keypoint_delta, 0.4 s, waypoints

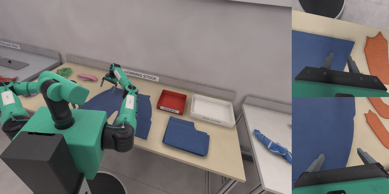R -295 834 1144, -36 89 -28, -92 -29 27, 110. L -476 853 886, 0 100 1, -95 0 31, 46. Base. Camera 901, 4 62 78, 100 -7 0

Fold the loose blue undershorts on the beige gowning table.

R479442525589489559581563571 L500500500500500500500501500 B500500500
